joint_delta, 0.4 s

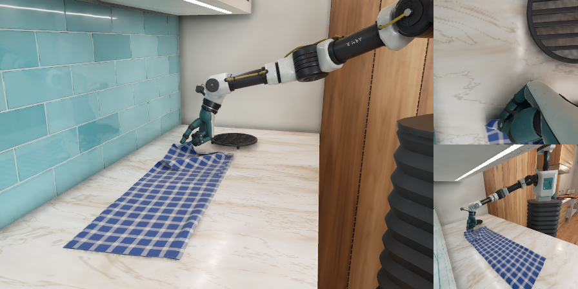R joints 2 69 49 84 -56 132, 330 -780 40, 86 -2 -51, -50 -14 -85, 0, tips 15 41 123, 16 55 124, 6 45 63, -10 43 56, -22 41 51. Torso joints 458. Camera 825 321 376, -47 -84 -27, -87 49 0

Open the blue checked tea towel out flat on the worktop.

R486500500519523501500t502516494i502484493m500500500r500500501l501500501
